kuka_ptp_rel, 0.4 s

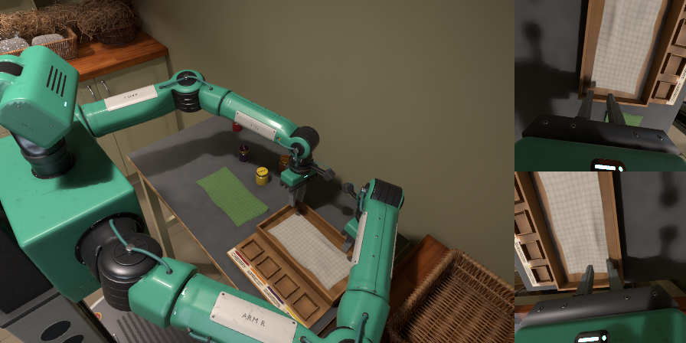R joints 79 65 -75 94 -87 97 -60, 575 -426 86, -9 10 -99, 100 -1 -10, 25. L joints 97 -12 -101 61 -71 78 -20, 577 -219 87, -8 -10 -99, -100 1 8, 26. Torso joints 575. Base. Camera 40 -624 863, 48 52 -71, 76 -66 3

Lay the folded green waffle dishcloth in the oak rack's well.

R: PTP_REL {A1 -0.01, A2 -5.24, A3 0.26, A4 7.62, A5 0.19, A6 -0.55, A7 12.77}
R: GRIP(32.0)
L: PTP_REL {A1 2.46, A2 13.50, A3 -1.12, A4 17.55, A5 -0.67, A6 -2.33, A7 2.83}
L: GRIP(32.7)
